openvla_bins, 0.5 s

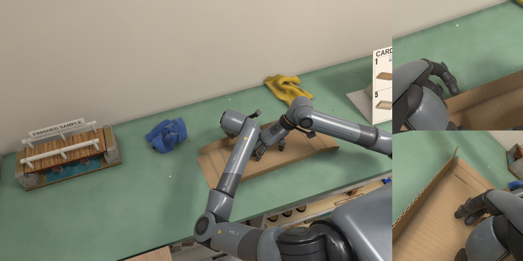R 282 85 1214, 4 63 78, -95 26 -16, 89, tips 16 -6 123, 28 99 125, 6 99 124, -17 99 121. L 177 27 1226, 44 62 64, 39 51 -77, 29, tips 17 -15 108, 27 -76 109, 6 -44 75, -13 -40 66. Camera 1027, -7 -63 -77

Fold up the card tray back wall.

128 128 128 128 128 128 196 128 128 128 128 128 128 128 128 128 128 128 128 128 128 128 128 128 128 77 128 128 128 128 126 128 128 128 128 128 128 128
